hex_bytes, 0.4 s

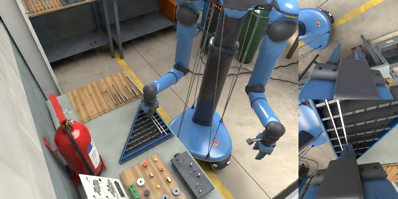R -12 1082 803, -1 100 3, -86 0 -50, 3. L 555 1077 546, 0 100 0, -10 0 -100, 46. Base. Camera 1154, -1 76 65, 100 2 0

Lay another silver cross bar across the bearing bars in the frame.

8137FA8307FF7F47EDFF180080080080080080081B800800800
